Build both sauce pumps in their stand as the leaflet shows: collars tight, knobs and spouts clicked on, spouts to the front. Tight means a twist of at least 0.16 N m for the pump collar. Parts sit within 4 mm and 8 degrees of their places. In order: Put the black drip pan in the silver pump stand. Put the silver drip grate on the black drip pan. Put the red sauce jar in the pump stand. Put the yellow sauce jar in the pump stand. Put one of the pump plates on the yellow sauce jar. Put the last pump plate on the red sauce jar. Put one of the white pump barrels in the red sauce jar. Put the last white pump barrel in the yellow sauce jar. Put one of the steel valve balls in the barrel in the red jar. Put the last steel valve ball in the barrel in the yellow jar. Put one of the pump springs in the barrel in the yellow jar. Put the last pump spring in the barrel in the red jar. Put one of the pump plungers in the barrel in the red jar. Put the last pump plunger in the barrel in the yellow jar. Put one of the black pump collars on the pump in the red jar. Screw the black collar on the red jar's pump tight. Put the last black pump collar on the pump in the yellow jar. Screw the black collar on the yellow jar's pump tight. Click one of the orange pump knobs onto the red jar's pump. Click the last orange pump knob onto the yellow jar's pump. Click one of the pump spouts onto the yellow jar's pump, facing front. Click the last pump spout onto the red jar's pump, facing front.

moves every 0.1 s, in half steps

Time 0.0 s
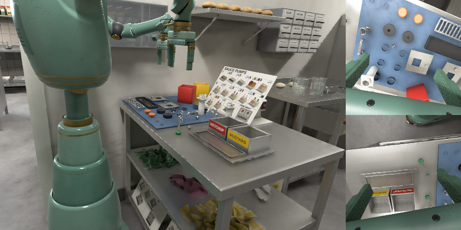C519 R504530474500600499442500582110e499429419 L489540570500600501442499582110e420498589

hold
L498500498
L498504494498500500500
L495512486494502498500
R498498500 L492522476490502497500e487530489
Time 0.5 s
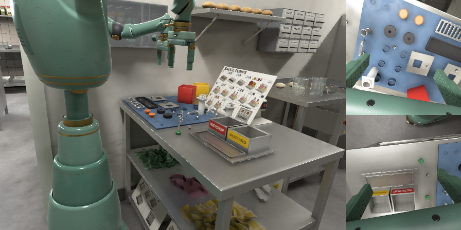C519 R505531474500600499442500582110e499429419 L489540569500600500443500582110e420499589

L488532467488502495500e481542481
L485538457484502495500e474548476
L481542451481502493500e468554472
L476546447479502491500e460564467
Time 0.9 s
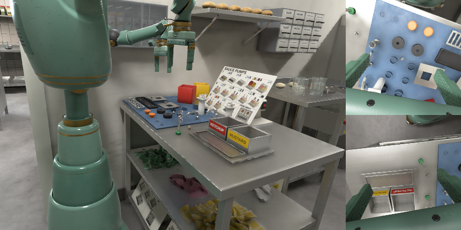C519 R504530474500600499442500582110e499429419 L486549560504599488444512582110e414508585

L472550446477498492500e451568461
L468552446475496490500e443570454
L465554450475492490500e432568446
L457556457475488490500e422566441
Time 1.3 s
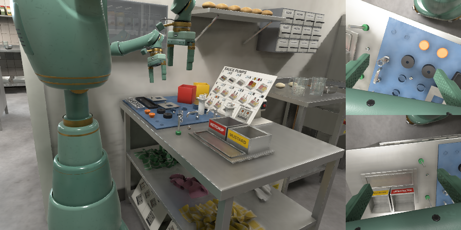C519 R504530474500600499442500582110e499429419 L480559549512595471444530577110e403523575

L452556465479484489500e413562434
L442558474483480489500e405556428
L433562485485476491500e399546423
L422566497490474495500e394536421
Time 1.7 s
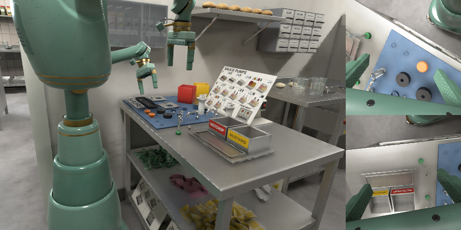C519 R504530474500600499442500582110e499429419 L468572543523589460437545563110e383534560

L408568508496472498500e392524417
L397568517502472502500e392510417
L381566522506472506500e392496417
L368564529511474511500e394486419
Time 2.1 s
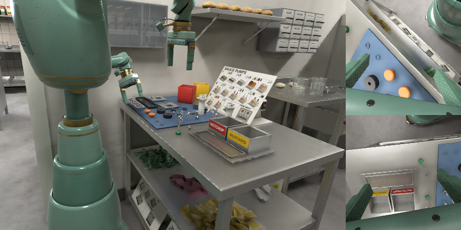C519 R504530474500600499442500582110e499429419 L447586547531589466425545549110e361537543

L356558532515476515500e401476423
L350550532519478517500e407466428
L346540533521482521500e413458434
L346530531522486523500e424454441
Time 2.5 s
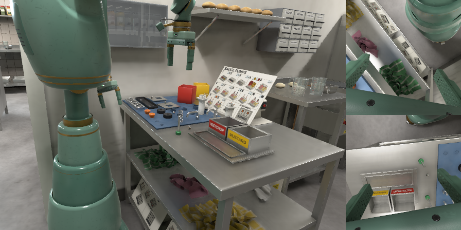C519 R504530474500600499442500582110e499429419 L419596553526594479415532541110e340530528

L352518528520490523500e432452448
L363510525520494523500e443452454
L377502522517498521500e453456461
L395496519515498519500e462460469
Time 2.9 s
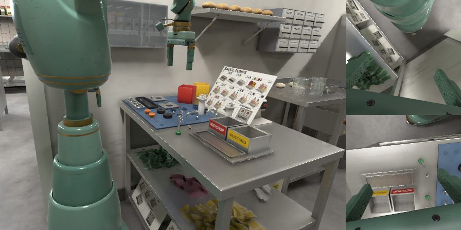C519 R504530474500600499442500582110e499429419 L386599559509599495408510539110e327520518

L415492514511498515500e472466476
L437492510509500513500e481474481
L460494507507502510500e489486489
L482498503e496494494
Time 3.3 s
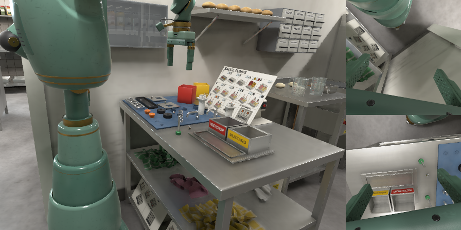C519 R504530474500600499442500582110e499429419 L371597561500600502408499539110e322515514

hold
L498500500
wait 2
R500500498
R504498496500502500500
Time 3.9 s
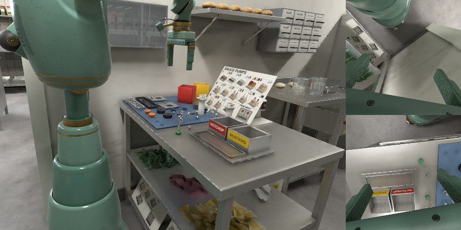C519 R504530474500600499442500582110e499429419 L371597561500600503408499539110e322514514

R511494489500504498500
R521492483502508496500
R526490476502512496500e483512463
R532490468502516496500e481520457
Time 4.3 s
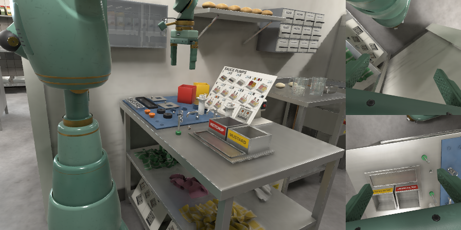C519 R508529471502600500447501585110e496430414 L371597561500600503408499539110e322514514

R534490464502518498500e477522449
R531492460504518498500e472530446
R529498460506518500500e470540444
R524502464506518502500e472554446
